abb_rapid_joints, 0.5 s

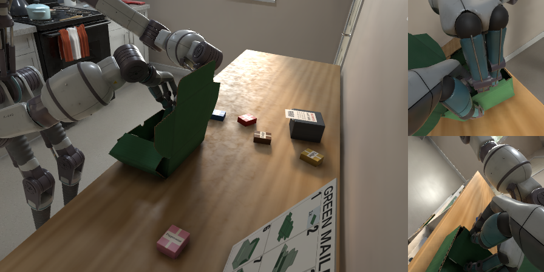R joints 44 20 -34 105 60 -71 -51, 650 60 955, 32 19 -93, -1 98 20, 0, tips 20 50 153, 30 63 155, 6 60 153. L joints 65 30 -54 82 85 -74 -56, 709 48 903, 0 -1 -100, 5 100 -1, 47, tips 20 -28 155, 32 -94 158, 5 -96 157. Torso joints 537. Base. Camera 1086 -780 1416, -29 80 -52, 92 38 7
T_ROB_R: MoveAbsJ [44.1,19.7,-34.0,105.1,60.0,-71.1,-50.8], vmax, fine, tool0;
T_ROB_R: g_MoveTo 0.0;
T_ROB_R: Set_thumb [20.2,49.9,153.1];
T_ROB_R: Set_index [29.5,62.9,154.8];
T_ROB_R: Set_middle [5.8,60.5,153.4];
T_ROB_L: MoveAbsJ [64.7,29.5,-54.4,81.9,85.1,-74.5,-56.0], vmax, fine, tool0;
T_ROB_L: g_MoveTo 46.9;
T_ROB_L: Set_thumb [19.9,-27.7,155.2];
T_ROB_L: Set_index [32.3,-93.9,157.8];
T_ROB_L: Set_middle [5.0,-96.1,157.3];
Set_torso [536.7];
Set_base [0.0,0.0,0.0];

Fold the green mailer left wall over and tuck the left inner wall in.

T_ROB_R: MoveAbsJ [44.2,19.3,-34.5,104.8,59.5,-70.9,-50.7], vmax, fine, tool0;
T_ROB_R: g_MoveTo 0.6;
T_ROB_R: Set_thumb [22.5,56.1,151.0];
T_ROB_R: Set_index [29.8,59.6,152.8];
T_ROB_R: Set_middle [5.8,62.3,153.3];
T_ROB_L: MoveAbsJ [64.6,29.5,-54.5,81.8,85.0,-74.4,-56.1], vmax, fine, tool0;
T_ROB_L: g_MoveTo 45.5;
T_ROB_L: Set_thumb [20.0,-29.3,155.0];
T_ROB_L: Set_index [32.5,-93.5,157.6];
T_ROB_L: Set_middle [5.0,-95.9,157.3];
Set_base [-0.1,0.1,0.0];
